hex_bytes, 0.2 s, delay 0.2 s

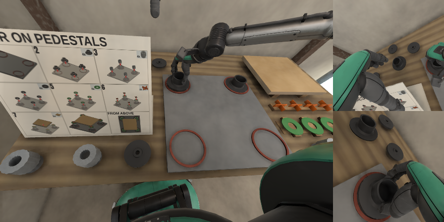R 83 331 412, 0 100 0, -50 0 86, 51, tips 14 14 124, 24 79 126, 6 80 125, -10 43 56, -22 42 51. L -30 60 298, 0 100 0, 26 0 -96, 96, tips 15 12 123, 21 -106 124, 4 -106 125, -13 -107 122, -28 -104 102. Base. Head -16 41. Camera 377, 6 83 55, 100 -7 0

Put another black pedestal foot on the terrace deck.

80A7F58328008008009F9800800800800800800800800800800800800800800800800800800800800800000800800800800800800800800800800800800800800800800800800800800
